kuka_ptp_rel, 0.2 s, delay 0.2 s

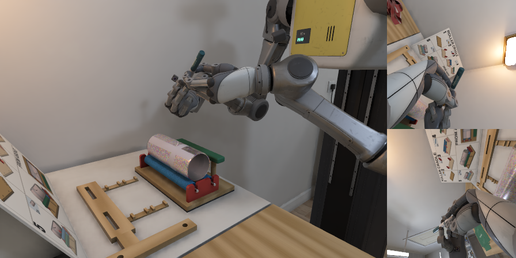R joints 1 17 -20 123 92 -40 83, 491 3 281, -8 79 61, 70 48 -53, 4, tips 17 40 134, 26 60 135, 6 60 135, -11 45 62. L joints -6 14 -44 135 -34 -45 150, 488 41 313, 59 -79 17, -77 -49 40, 0, tips 18 -39 123, 19 -64 124, 7 -48 70, -11 -46 62. Torso joints 820. Base. Camera 633 617 351, -25 -93 -28, -97 26 1

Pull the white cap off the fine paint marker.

R: GRIP(0.0)
R: SET_thumb({thumb_x 0.0, thumb_y 0.0, thumb_z -1.0})
R: SET_middle({middle_x -0.3, middle_y -1.2, middle_z -1.0})
R: SET_ring({ring_x 0.0, ring_y 1.2, ring_z -1.2})
L: GRIP(0.0)
